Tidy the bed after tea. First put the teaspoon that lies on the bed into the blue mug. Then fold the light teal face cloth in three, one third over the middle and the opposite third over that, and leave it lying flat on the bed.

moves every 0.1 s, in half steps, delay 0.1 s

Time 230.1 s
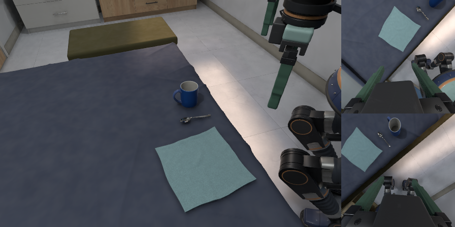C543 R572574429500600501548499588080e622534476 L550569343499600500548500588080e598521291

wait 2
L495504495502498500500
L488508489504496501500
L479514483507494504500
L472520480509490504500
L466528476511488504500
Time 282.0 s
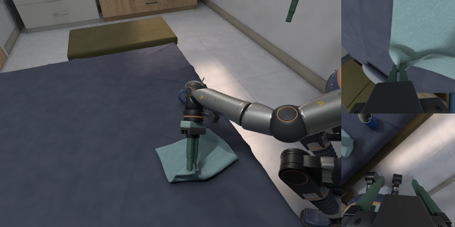C543 R605578464499600501548500588080e657535511 L508647348493571430566556549007e562591341

L501502496503476525500
L501500496505476526500
L501500496504474528500
L503502497503476523500
L502500498503482517500
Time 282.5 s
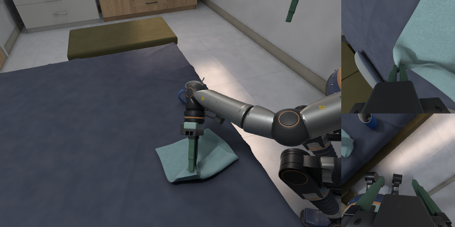C543 R605578464499600501548500588080e657535511 L508647347492571430537567564007e563593340

L500500498500490510500
L500500498499496504500
hold
hold
L496502507500502500500
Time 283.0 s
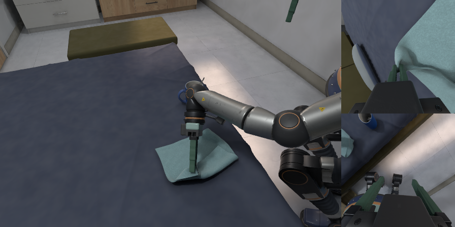C543 R605578464500600501548500588080e657535511 L509647347493571430525570567007e563594340

L492506517500504500500
L488510528500506500500
L484514535502508500500
L482516537502510500500
L480518535502514500500
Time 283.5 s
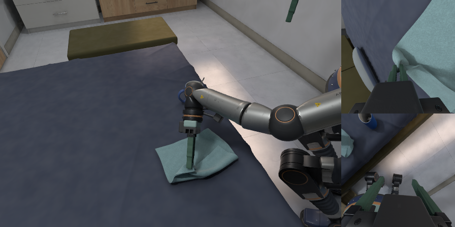C543 R605578464499600501548500588080e657535511 L507649351491571430527570567007e563594346

L475518531504518499500
L470520524504518499500
L474516517502516500500
L479512512502512500500
L489506506
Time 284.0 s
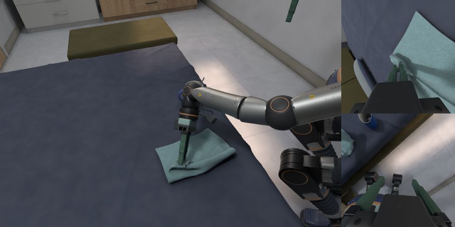C543 R605578464499600501548500588080e657535511 L500654359482573434536568564007e563594353

hold
L500500500500502500500
hold
hold
hold
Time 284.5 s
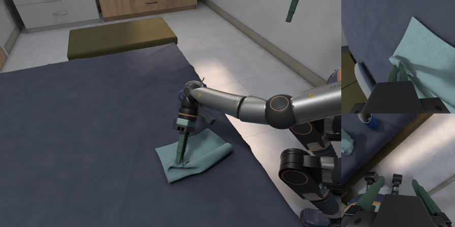C543 R605578464499600501548500588080e657535511 L498655360478573435539567563007e563594354

L500500500500500500520
hold
hold
hold
hold
hold
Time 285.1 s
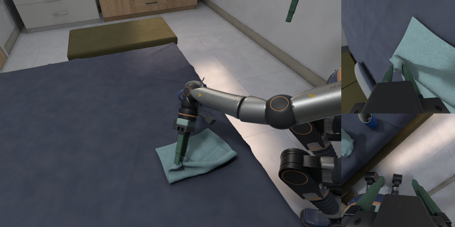C543 R605578464499600501548500588080e657535511 L498655360478573435539567563027e563594354

hold
hold
L502490502
L503480507
L504466511
L507458516502498500500e490480492
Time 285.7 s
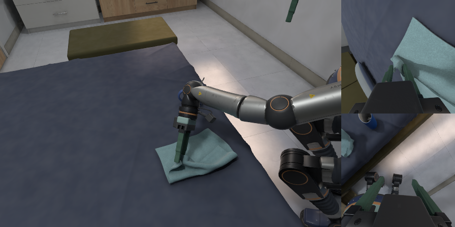C543 R605578464499600501548500588080e657535511 L498653361478573435539567563027e563593353

L517454518508492502500
L528460520513488505500
L537472520521482509500
L541484517525478509500
L546490516525478507500
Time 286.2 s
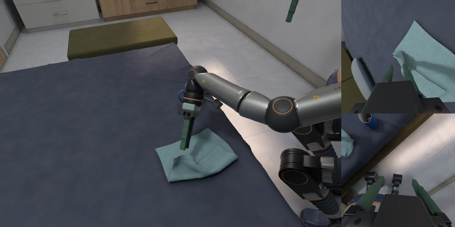C543 R605578464500600501548500588080e657535511 L503643365480577440533564570027e561591347

L546492516525478509500
L544492515527476510500
L542490515527476510500e510512463
L542490515525478507500e508506463
L543490517525478507500e508504463
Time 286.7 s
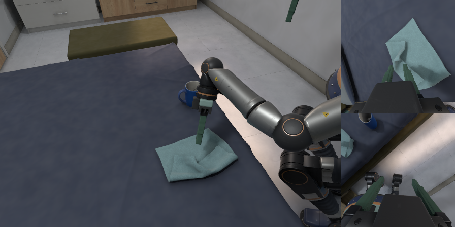C543 R605578464500600501548500588080e657535511 L516639370483589458508544589027e564595336

L541490517527478510500e508502463
L541490517527478510500e508498461
L541488517527478510500e508494461
L539490517525478507500e508492463
L532492513521482507500e506494471
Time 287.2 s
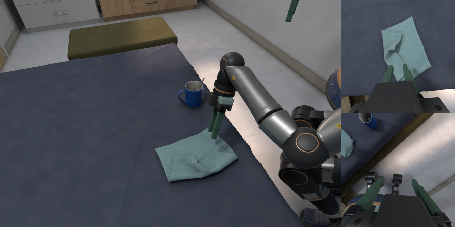C543 R605578464500600501548500588080e657535511 L526637375481595475488523596027e566595325

L523494509515486505500e505496478
L513496505e502496490
L504498501
L500500500500500498500
hold
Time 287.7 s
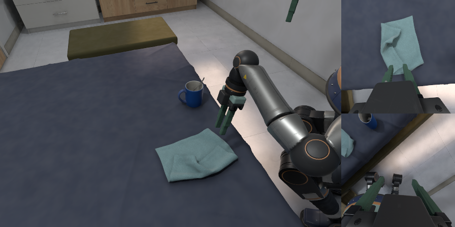C543 R605578464499600501548500588080e657535511 L533635377478596485475509596027e568594321

L498500500500502500497
L495504497500508498497e498490491
L490506492499516496500e495478485
L480508488497526495500e496478483
L477512485497532493500
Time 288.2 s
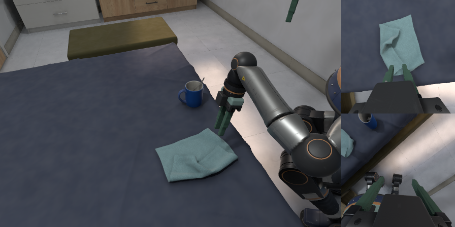C543 R605578464500600501548500588080e657535511 L532635377479597486479509597024e567591319

L476514480498536491500
L476512480498538491500
L476512480498536491500
L475512482498536491500
L473512482496536491500
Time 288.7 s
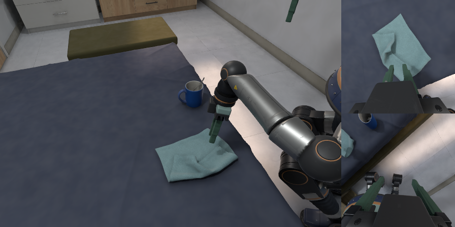C543 R605578464499600501548500588080e657536511 L525639372483598491514512598024e568588315

L475512482496536491500
L475512482498538491500
L476512480498538491500
L476512480497536493500
L475512482497536493500
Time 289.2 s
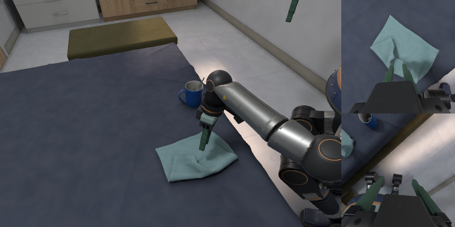C543 R605578464499600501548500588080e657536511 L518642367488599493548512587024e567586314

L476510480498536491500
L476512480496538491500
L477512483498536491500
L475512482498536491500
L476510480497536493500
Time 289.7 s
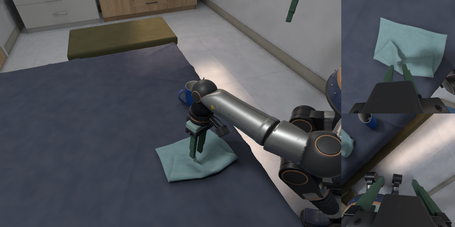C543 R605578464499600501548500588080e657536511 L512645362494600494573509568024e566586316

L476512480495538493500
L476512480496538491500
L476512480498536491500
L477520481497534493500
L477528483497532493500
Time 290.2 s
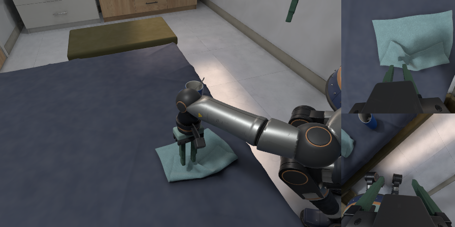C543 R605578464499600501548500588080e657536511 L505648357500600493592503539024e564585321

L486534491499520496500
L495534495
L499534496
L501534496
L498520489
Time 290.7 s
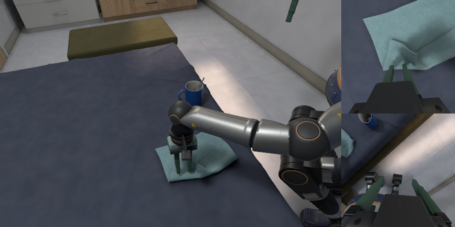C543 R605578464499600501548500588080e657536511 L502656354502600492598500521024e563587326

L496506479
L496500472
L495500474
L495500474
L495496474
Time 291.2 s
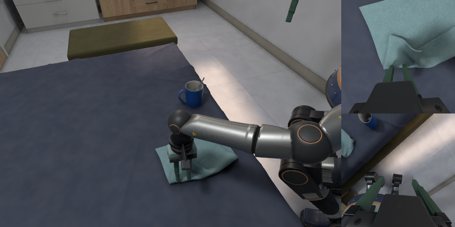C543 R605578464499600501548500588080e657536511 L501660348502600492598500521024e563588324

L497478483
L503456495
L521450507502494500500
L546456516506486501500
L567466520508480502500
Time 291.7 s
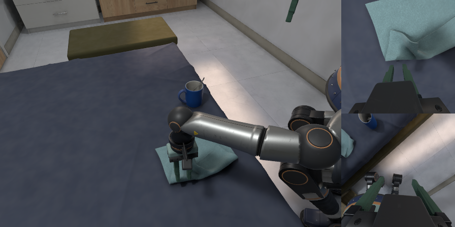C543 R605578464500600501548500588080e657536511 L501654345502600492598500522024e565585318

L575472524510476502500
L565480522508480502500
L546486516506486501500
L525494509504492499500
L510498502
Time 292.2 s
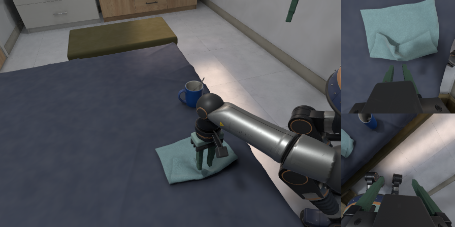C543 R605578464500600501548500588080e657536511 L517645350499600498593501538024e572583304

hold
L500500500
L500500502500500500476
L499500506494504499500
L497502512488512497500
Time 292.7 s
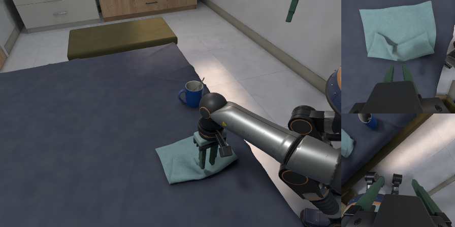C543 R605578464500600501548500588080e657536511 L520645351500600500592500540019e572583303

L495502522482518498500
L495500525476524497500
L494500527474526497500
L492502527474526497500
L492502529472526498500
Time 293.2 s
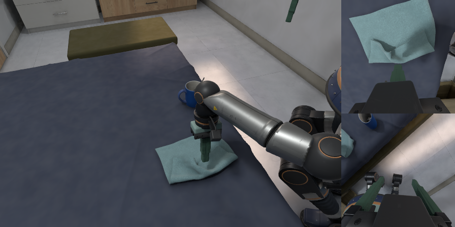C543 R605578464499600501548500588080e657536511 L518645357502598482597503523000e566585315

L492500529472526498500
L492500527474524497500
L492502527474524497500
L493506525471524500500
L491508523471524502500
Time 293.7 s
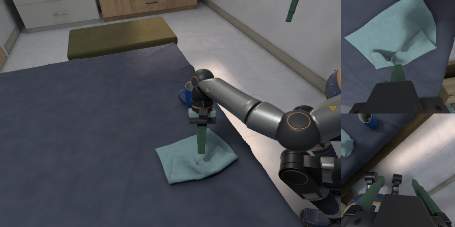C543 R605578464499600501548499588080e657536511 L516646364498591458600502499000e561587333

L488514518471522504500
L486518516470520506500
L487522514470520506500
L487524514470520508500
L487526512470520508500
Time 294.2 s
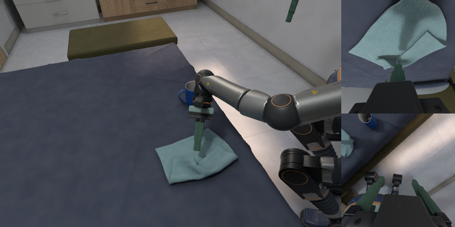C543 R605578464499600501548500588080e657536511 L513650369485575436598501479000e561589349

L486526507470518508500
L487524495480512506500
L487522485491506504500
L489514477
L490506478
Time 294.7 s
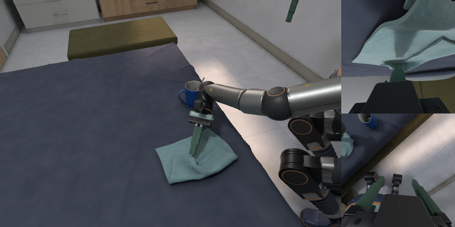C543 R605578464499600501548500588080e657536511 L510656369473559424594500466000e564594361

L491500474
L491500476
L488492479500502500500e490488479
L486484487500506500500
L486476491500508500500
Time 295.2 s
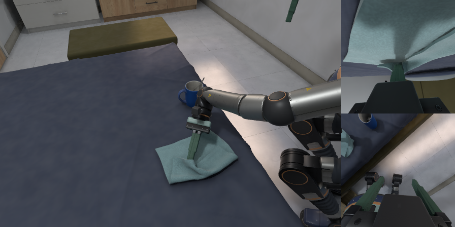C543 R605578464499600501548500588080e657536511 L507657362472559424594500465000e563593356

L487476493500508498500
L489478496500506500500
L491484496500504500500
hold
hold
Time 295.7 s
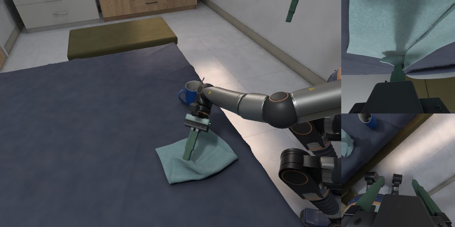C543 R605578464499600501548500588080e657536511 L504652361467559426591500460000e561589350

L500500500
hold
hold
L500500500503496507526
L500502502505490513500
L498504502508486520500
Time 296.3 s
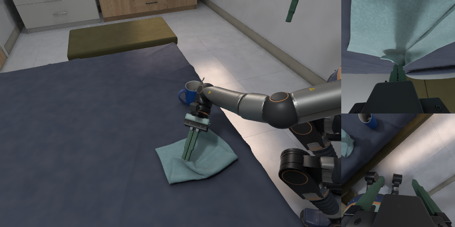C543 R605578464499600501548500588080e657536511 L503651360467559426592504461006e561589350

L498504502513482527500
L498504500514480530500
L496504501514480530500
L496504501514480530500
L496504501514480530500
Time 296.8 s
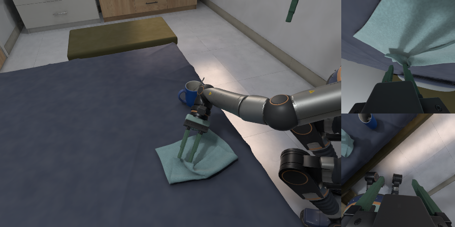C543 R605578464499600501548500588080e657536511 L503652361465558427593531480026e562591350

L496504501514480530500
L495502503514482530500
L493502503514482530500
L494502501514482530500
L494502501516484530500
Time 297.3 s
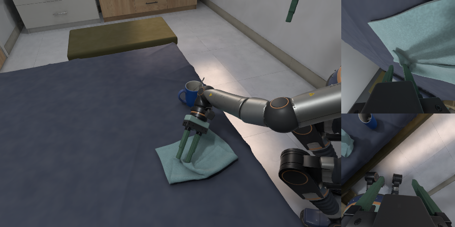C543 R605578464499600501548500588080e657536511 L501653361462557427582557502026e563593350

L492500500516484530500
L492500500516484530500
L493502503516484530500e500502498
L495504505516484530500
L494506507516486530500
